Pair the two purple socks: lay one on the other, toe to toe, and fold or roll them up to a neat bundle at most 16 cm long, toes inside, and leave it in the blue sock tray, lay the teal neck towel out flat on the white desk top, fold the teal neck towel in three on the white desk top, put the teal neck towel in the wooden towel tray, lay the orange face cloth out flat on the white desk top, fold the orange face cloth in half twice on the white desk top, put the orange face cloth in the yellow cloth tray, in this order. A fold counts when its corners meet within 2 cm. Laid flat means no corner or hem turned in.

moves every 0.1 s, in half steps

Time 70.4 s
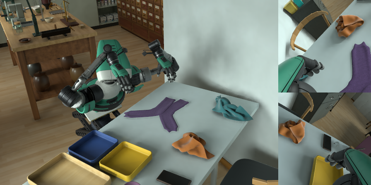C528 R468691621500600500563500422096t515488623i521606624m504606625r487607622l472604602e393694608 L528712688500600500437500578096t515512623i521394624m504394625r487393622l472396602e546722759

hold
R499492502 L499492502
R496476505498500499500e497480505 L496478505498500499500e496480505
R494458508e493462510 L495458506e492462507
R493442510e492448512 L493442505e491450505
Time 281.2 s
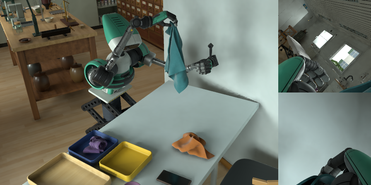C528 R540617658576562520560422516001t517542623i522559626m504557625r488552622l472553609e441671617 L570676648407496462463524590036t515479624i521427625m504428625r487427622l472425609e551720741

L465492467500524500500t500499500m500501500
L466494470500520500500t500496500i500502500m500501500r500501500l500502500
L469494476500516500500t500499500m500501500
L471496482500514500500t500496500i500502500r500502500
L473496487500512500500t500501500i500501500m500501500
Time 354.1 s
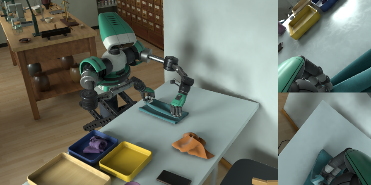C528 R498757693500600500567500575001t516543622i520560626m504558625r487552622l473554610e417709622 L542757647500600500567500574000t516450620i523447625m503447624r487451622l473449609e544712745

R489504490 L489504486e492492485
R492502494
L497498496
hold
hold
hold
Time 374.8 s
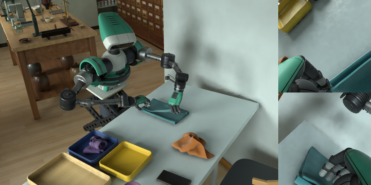C528 R491758677529591531561458567026t515526624i521568626m504568625r487568621l473570610e385710627 L541749646517597519565474571000t515460626i521449626m503450626r487453622l473451610e538702734

R495484487
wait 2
R500500500
hold
R501500498 L501496503497500501500
R504500495 L503490508496498503500
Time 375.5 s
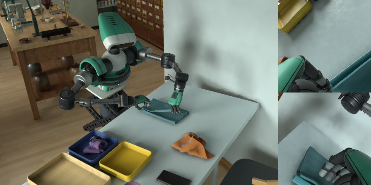C528 R491757675529591531561458567026t515526624i521568626m504568625r487568621l473570610e384709627 L541749646517597519565474571000t515460626i521449626m503450626r487453622l473451610e538702734

R507498495502498501500r500501500 L506484514494498504500
R510496494 L507482517496500505500
R511496492 L509482518496500505500
R511496492 L507484517496500505500
R511498492t500499500i500501500m500501501 L505484518496500505500e518494527
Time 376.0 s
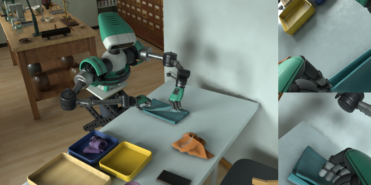C528 R493757674528590532560457568026t515526624i521568626m504568625r487569621l473570610e386710626 L543745650514598515565480573000t515460625i521449626m503450626r487453622l473451610e543702740

R512496493 L504486520496500505500
R512496493m500501500l500501500 L506484519496500505500
R513494491 L506484519496500505500
R513496491r500501500 L507484521496500505500
R514496489e515496496 L507486523496500505500
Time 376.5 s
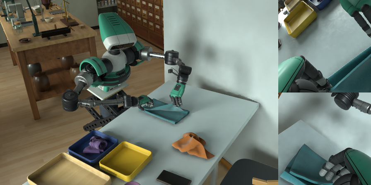C528 R496756671528590532560457568028t515525624i521568626m504569625r487569621l473571610e389712625 L544741654510599511566485574000t515460625i521449626m503450626r487453622l473451610e547702746

R516496490 L507486526495500506500
R516494490 L507484526496500505500
R515496492499500502500t500499500i500501500m500501500l500501500 L508486524496498505500
R516494490 L508486524496500505500
R512494493 L506490519
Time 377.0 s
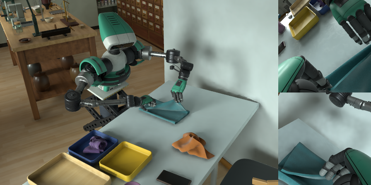C528 R500755669528591532560458568029t515525624i521569626m504569625r487570621l473572610e393711624 L546738660507600507566490574000t515460625i521449626m503449626r487453622l473451610e550702754

R509496495 L504494511499500502500
hold
hold
hold
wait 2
R499486506
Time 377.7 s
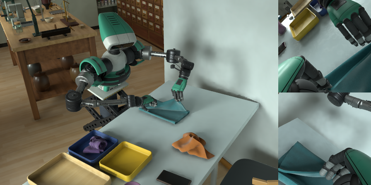C528 R501754668528591532560458568030t515524624i521569626m504570625r487570621l473572610e394712624 L546737662506600506566492574000t515460625i521449626m503449626r487453622l473451610e550702755

R501474512
R505470513499500497500
R506478514
R509488518
R511496523
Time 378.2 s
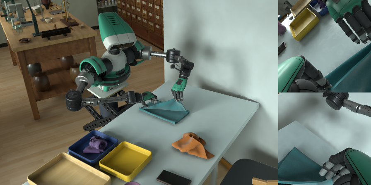C528 R503749671529591531560458568030t515524624i521569626m504570625r487570621l473572610e395711624 L546737662506600506566492574000t515460625i521449626m503449626r487453622l473451610e550702755

R514502527
R514502527
R512502521
R508504515
R505506509
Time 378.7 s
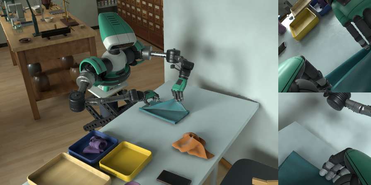C528 R506750677529591531560458568030t515524624i521569626m504570625r487570621l473572610e399712623 L546737661506600506566492574000t515460625i521449626m503449626r487453622l473451610e550702755

R502510505
R503514504500502500500
R501516503
R501520503
R499522502e504502500
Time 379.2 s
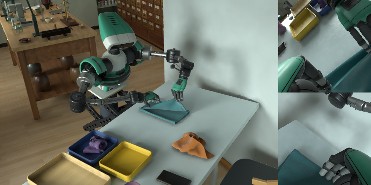C528 R506754678529591531561458567030t515524624i521569626m504570625r487570621l473572610e400713623 L546737661506600506566492574000t515460625i521449626m503449626r487453622l473451610e550702755

R501526503
R502526501t500503500i500497500m500498500r500497500l500498500
R500520500t501505499i500496499m500499500r500494500l500494500
R498512499t501513497i499492498m500497499r500494500
R496504498t502521493i499488496m500494498r500495500l500494500
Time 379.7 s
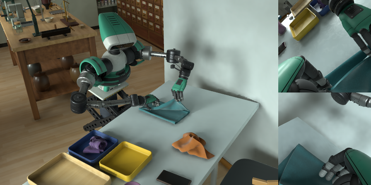C528 R506759678529591531560458567022t515530624i521565625m504568625r487565622l473567610e400715623 L546737661506600506566492574000t515460625i521449626m503449626r487453622l473451610e550703755

R496502498t502522492i499488496m500493498
R498502499r500498500
R498502499t501510497i500494499m500497500r500498500l500498500
R498502499t501510497i500493499m500498500r500498500l500498500
Ri500492498m500498499r500498500l500497500
